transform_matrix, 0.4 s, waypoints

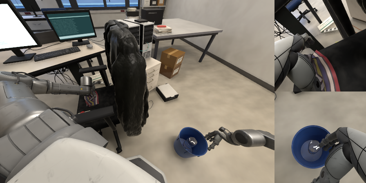R 540 -272 478, -44 27 -86, 88 -7 -47, 91, tips 10 -3 134, 25 105 136, 7 105 136, -11 105 132. L 432 734 531, 0 -1 -100, -45 -89 1, 104, tips 6 39 115, 25 -142 112, 7 -143 112, -12 -143 108. Camera 122 44 1177, 59 37 -72, 53 -85 0
right matrix: 0.189 0.879 -0.438 0.540 0.961 -0.074 0.266 -0.272 0.201 -0.471 -0.859 0.478; gripper: 0.091; thumb: 0.010 -0.003 0.134; index: 0.025 0.105 0.136; middle: 0.007 0.105 0.136; ring: -0.011 0.105 0.132
left matrix: 0.891 -0.453 0.001 0.432 -0.453 -0.891 -0.007 0.734 0.004 0.006 -1.000 0.531; gripper: 0.104; thumb: 0.006 0.039 0.115; index: 0.025 -0.142 0.112; middle: 0.007 -0.143 0.112; ring: -0.012 -0.143 0.108

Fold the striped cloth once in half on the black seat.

right matrix: 0.189 0.879 -0.438 0.540 0.961 -0.074 0.267 -0.272 0.202 -0.471 -0.859 0.477; thumb: 0.010 -0.002 0.134; ring: -0.011 0.105 0.131
left matrix: 0.891 -0.454 0.000 0.431 -0.454 -0.891 -0.006 0.734 0.003 0.006 -1.000 0.495; thumb: 0.006 0.040 0.114
